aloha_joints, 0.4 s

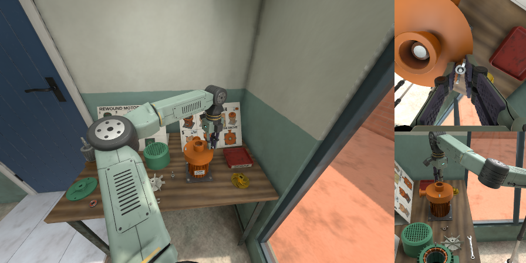R joints -29 111 86 92 69 94 -89, 720 -173 188, 0 1 -100, 42 -91 -1, 15. Torso joints 611. Base. Camera 243 -16 600, 82 -15 -56, -18 -98 0
[-0.514, 1.934, 1.493, 1.611, 1.203, 1.636, -1.554, 0.13, 0.611, 0.000, 0.000, 0.000]

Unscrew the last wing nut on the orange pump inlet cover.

[-0.512, 1.935, 1.493, 1.609, 1.202, 1.637, -1.552, 0.38, 0.611, 0.000, 0.000, 0.000]
